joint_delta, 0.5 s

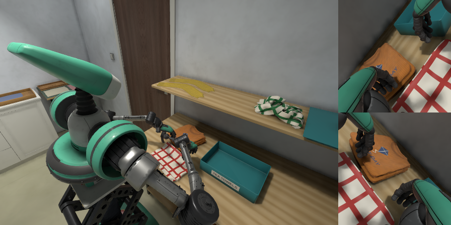R joints 25 66 -40 129 36 -63 46, 428 -204 92, 0 0 -100, 98 21 0, 50, tips 15 14 125, 21 80 126, 4 80 125, -12 80 122, -27 82 109. L joints 48 26 -64 110 27 -75 41, 453 -29 88, -1 0 -100, -88 48 1, 51, tips 15 -14 125, 21 -80 125, 4 -80 125, -12 -80 122, -27 -82 110. Torso joints 278. Base. Camera -128 -585 786, 63 59 -51, 68 -74 -1

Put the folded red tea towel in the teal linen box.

R487494493489481514503499t500500500i500500500m500500500r500500500l500500500 L491496492488487515501501t500500500i500500500m500500500r500500500l500500500 B500500500
